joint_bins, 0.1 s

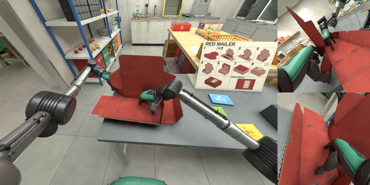R joints 54 33 -52 110 51 -69 5, 494 -5 15, 1 2 -100, 60 80 2, 61, tips 15 -8 124, 14 91 127, 7 45 63, -10 43 56, -22 42 51. L joints 76 15 -19 26 87 -108 -96, 594 154 50, -17 -45 -88, 17 86 -48, 41, tips 15 -8 118, 15 -86 118, 6 -44 74, -10 -40 66, -21 -39 60. Torso joints 176. Base. Head 4 32. Camera 177 7 443, 71 6 -70, 7 -100 -1

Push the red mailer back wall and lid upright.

128 128 128 128 128 128 128 122 128 128 128 128 128 128 128 128 128 128 128 128 128 128 128 137 124 125 110 125 128 115 109 128 128 128 128 128 128 128 128 128 128 128 128 128 128 128 128 128 128 128 128 128
